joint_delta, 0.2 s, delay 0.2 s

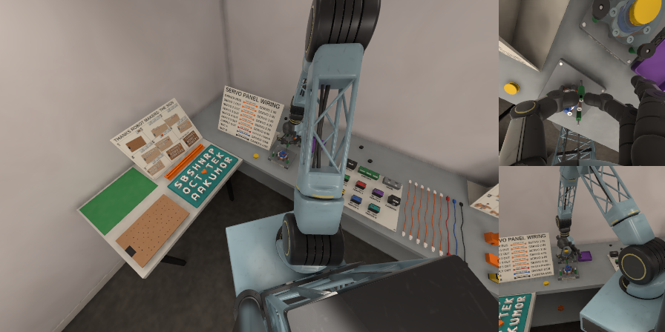R joints 15 37 -7 113 9 30 77, 627 -216 94, 1 0 -100, -27 -96 0, 6, tips 0 -17 158, 30 95 176, 0 13 160, -30 95 176. Torso joints 502. Base. Camera 9 186 872, 54 -13 -83, -24 -97 0

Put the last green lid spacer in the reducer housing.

R502516503500504484497494t500507496i500500500m500490495r500500500 B500500500
